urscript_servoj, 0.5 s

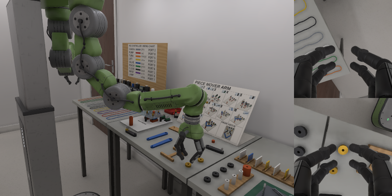R joints 52 -3 38 67 135 127 -26, 339 -528 48, 0 1 -100, -32 95 1, 23, tips 18 -20 146, 18 20 147, -18 20 147, -18 -20 147. L joints 66 -22 76 63 108 161 17, 236 549 196, 0 0 -100, -91 43 0, 30, tips 18 23 147, 18 -23 147, -18 -23 146, -18 23 147. Torso joints 756. Base. Camera -246 -998 480, 59 76 -25, 79 -61 2
servoj([0.9087, -0.0595, 0.6583, 1.1676, 2.3595, 2.2139, -0.4466]) # right
rq_move(208) # right
set_thumb([0.018, -0.020, 0.146]) # right
set_index([0.018, 0.020, 0.147]) # right
set_middle([-0.018, 0.020, 0.147]) # right
set_ring([-0.018, -0.020, 0.147]) # right
servoj([1.1562, -0.3759, 1.3314, 1.0956, 1.8921, 2.8128, 0.2964]) # left
rq_move(195) # left
set_thumb([0.018, 0.023, 0.147]) # left
set_index([0.018, -0.023, 0.147]) # left
set_middle([-0.018, -0.023, 0.146]) # left
set_ring([-0.018, 0.023, 0.147]) # left
set_torso([0.756])
set_base([0.000, 0.000, 0.0000])

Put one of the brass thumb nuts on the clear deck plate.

servoj([0.9069, -0.0581, 0.6397, 1.1718, 2.3767, 2.1814, -0.4244]) # right
set_thumb([0.019, -0.020, 0.146]) # right
set_middle([-0.018, 0.020, 0.146]) # right
set_ring([-0.018, -0.020, 0.146]) # right
servoj([1.1560, -0.3760, 1.3307, 1.0965, 1.8921, 2.8122, 0.2968]) # left
set_thumb([0.018, 0.023, 0.146]) # left
set_base([0.000, 0.000, 0.0001])
